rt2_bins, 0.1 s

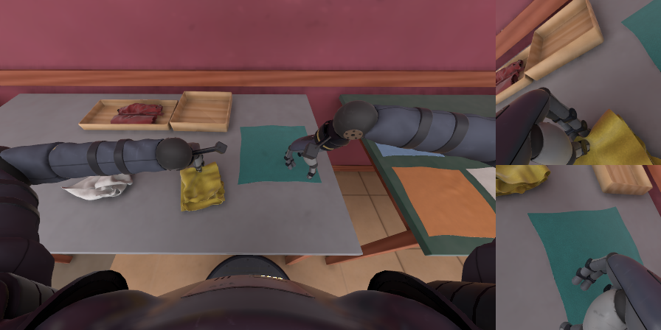R 411 -162 97, -21 -16 -97, 76 60 -26, 52, tips 15 13 124, 24 80 126, 6 80 125, -10 40 66, -22 39 59. L 457 170 47, -1 0 -100, -97 -23 1, 0, tips 14 -37 125, 24 -49 125, 6 -50 126, -10 -40 58, -21 -40 53. Base. Head 0 54. Camera 123 0 522, 58 0 -81, 0 -100 0

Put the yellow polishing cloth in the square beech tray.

0 128 128 128 128 128 128 117 128 128 128 128 128 128 128 128 128 128 128 128 128 128 128 129 128 130 128 127 128 255 128 128 128 128 128 128 128 128 128 128 128 128 128 128 128 128 128 128 128 128
